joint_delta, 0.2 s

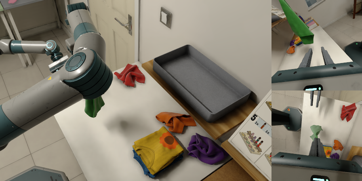R joints 119 22 -101 102 -65 84 -15, 552 -46 436, 3 0 -100, 100 2 3, 2. L joints 27 56 -40 107 117 -58 89, 503 171 176, 0 -90 -43, -94 15 -32, 40. Torso joints 781. Base. Camera 300 -798 1115, 37 58 -73, 84 -54 0

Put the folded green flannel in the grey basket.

R495497498493502501500498 L454491521498544553513500 B500500500
